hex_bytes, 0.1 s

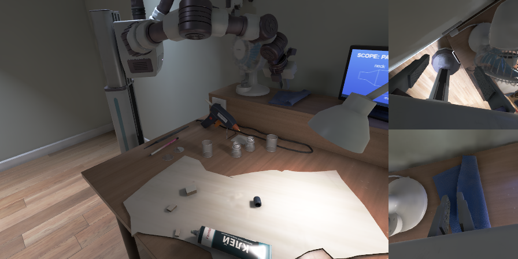R 361 261 882, 42 78 45, 74 -1 -67, 17. L 198 31 1157, 0 100 0, -1 0 -100, 104. Camera 428, -3 44 90, 100 7 0

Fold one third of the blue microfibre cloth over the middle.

80583A83A76E81088EB56800800800800800800000
